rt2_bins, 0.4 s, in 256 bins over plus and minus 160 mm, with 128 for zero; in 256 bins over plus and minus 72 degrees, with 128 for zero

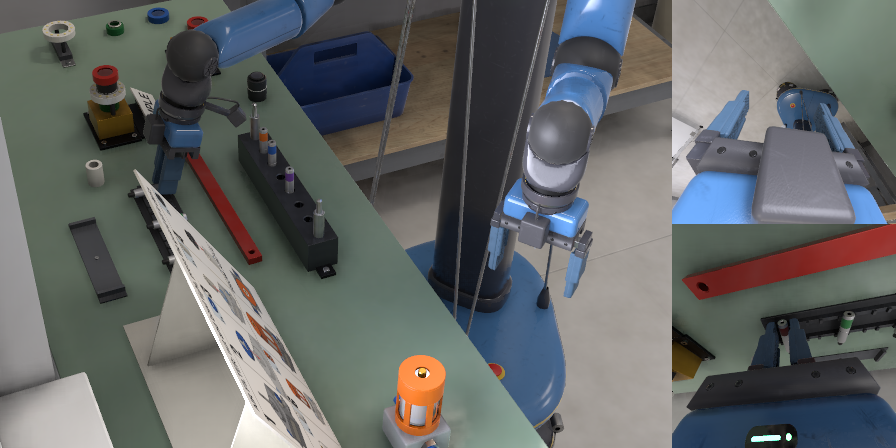R 512 -304 879, 21 -16 -96, 60 80 0, 18. L 519 299 982, 0 0 -100, 0 -100 0, 94. Base. Camera 1588 572 1980, -67 -35 -65, -49 87 2

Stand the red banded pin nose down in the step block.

0 128 128 128 128 128 128 254 128 128 128 128 128 128 0 128 128 128
